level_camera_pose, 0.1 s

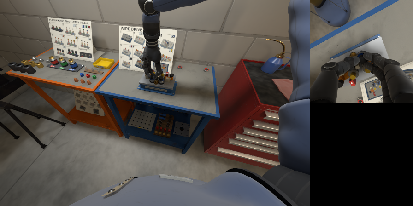R -14 426 572, 0 100 0, -71 0 70, 11, tips 0 -17 175, 15 15 177, -15 18 178. Base. Camera 536, 0 77 63, 100 0 0
R497607393500600500429500570011t500500500i500500500m500500500 B500500500

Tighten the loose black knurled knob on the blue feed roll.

R497607393500600500430500571010t500498500i500501500m500501501
